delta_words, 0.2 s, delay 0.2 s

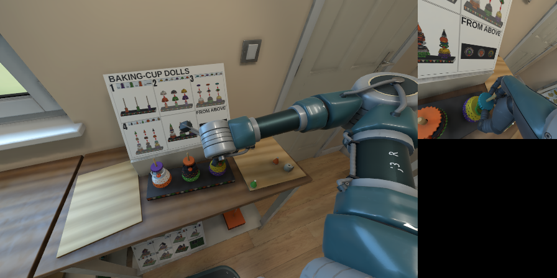R 40 405 331, -9 99 5, 50 0 86, 22, tips 17 21 106, 17 72 108, 6 44 68, -10 41 60, -21 40 54. Base. Head -14 43. Camera 1281, 0 68 73, 100 0 0

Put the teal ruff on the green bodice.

R down 4 close 2t499502499i500498500m500500500r500500500l500500501 B500500500
